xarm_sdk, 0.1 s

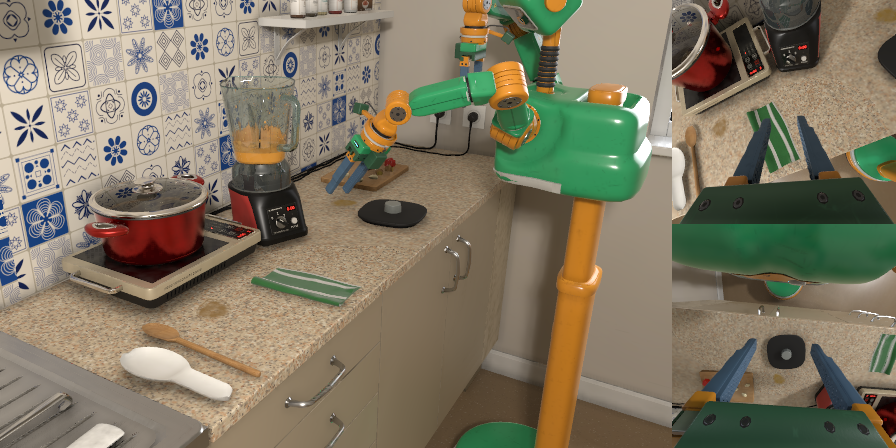R 228 23 341, 0 0 -100, 0 100 0, 80. L 352 440 207, 58 -2 -82, -30 -93 -19, 38. Camera -300 1556 640, 47 -80 -37, -86 -51 1
right.set_servo_cartesian([227.6, 22.7, 340.6, -179.9, -0.1, -180.0])
right.set_gripper_position(850)
left.set_servo_cartesian([352.5, 440.2, 206.9, -166.9, -33.1, -25.3])
left.set_gripper_position(408)

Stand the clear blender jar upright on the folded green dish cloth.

right.set_servo_cartesian([227.6, 23.1, 340.8, -179.9, -0.1, -180.0])
left.set_servo_cartesian([378.2, 421.9, 246.0, -169.3, -36.6, -23.9])
left.set_gripper_position(440)
